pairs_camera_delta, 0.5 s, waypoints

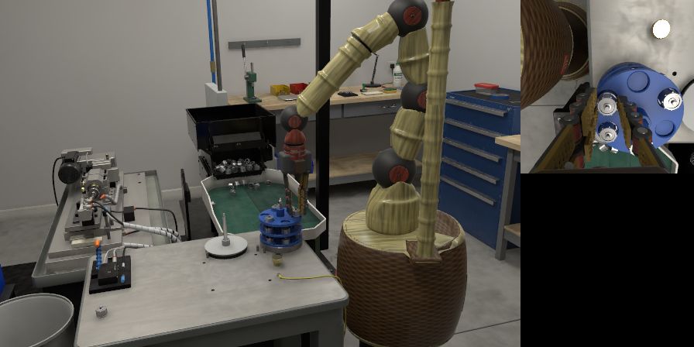R 111 105 1485, 4 95 31, -96 13 -26, 26. Base. Camera 690, -4 -95 -31

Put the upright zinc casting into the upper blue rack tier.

position x=+1 y=+12 z=+3 rotation rx=+0.0 ry=+0.0 rz=-0.1 grip=+15 | base forward=+0 left=+0 turn_left=+0.0
